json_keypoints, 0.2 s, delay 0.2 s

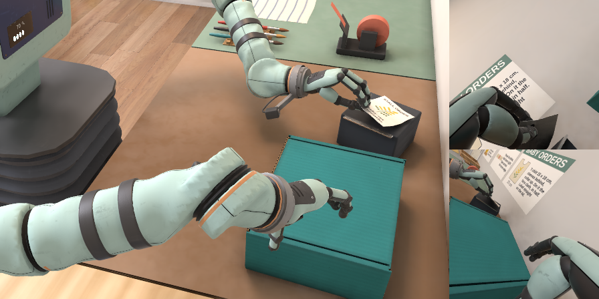R 633 -234 149, 11 24 -96, 72 65 25, 81, tips 13 -11 103, 18 89 104, 3 90 105. L 682 128 115, 88 -16 -46, -45 8 -89, 0, tips 13 -34 104, 17 -44 104, 3 -42 105. Base. Camera 657 -693 642, -22 74 -63, 96 28 0
{"right": {"points": [619.1, -263.1, 264.7, 596.7, -266.7, 136.6, 668.7, -201.1, 161.7], "thumb": [12.6, -10.6, 103.2], "index": [18.1, 89.3, 104.1], "middle": [3.3, 89.9, 104.8]}, "left": {"points": [576.7, 146.3, 169.6, 677.3, 128.3, 105.9, 686.3, 126.7, 123.7], "thumb": [13.3, -34.3, 103.7], "index": [17.0, -44.5, 104.3], "middle": [2.9, -42.3, 105.3]}, "base": [0.0, 0.0, 0.000]}

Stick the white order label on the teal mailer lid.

{"right": {"points": [619.2, -263.2, 264.6, 596.8, -266.8, 136.5, 668.8, -201.2, 161.6], "thumb": [12.7, -10.6, 103.4], "index": [17.5, 89.6, 104.0]}, "left": {"points": [576.9, 145.9, 169.3, 677.5, 127.9, 105.7, 686.5, 126.3, 123.5], "thumb": [12.2, -39.8, 102.1], "index": [17.5, -41.3, 103.5], "middle": [3.9, -39.9, 103.8]}, "base": [0.1, 0.2, 0.000]}
